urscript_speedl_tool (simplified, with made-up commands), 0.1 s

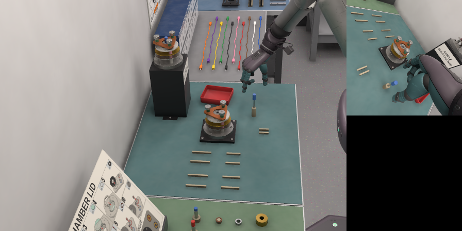R 221 1035 1542, -1 100 -1, -94 -1 -35, 54, tips 15 2 126, 20 93 127, 5 50 103, -10 40 66, -21 39 60. Base. Camera 1180, -5 60 80, 100 8 0

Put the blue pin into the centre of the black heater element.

speedl(in_tool([0.000, 0.000, 0.000, 0.00, 0.00, 0.00]), a=5)
rq_move(67)
set_thumb([0.000, 0.000, 0.000])
set_index([-0.012, 0.007, 0.008])
set_middle([0.000, 0.000, 0.000])
set_ring([0.000, 0.000, 0.000])
set_little([0.000, 0.000, 0.000])
set_base([0.000, 0.000, 0.00])
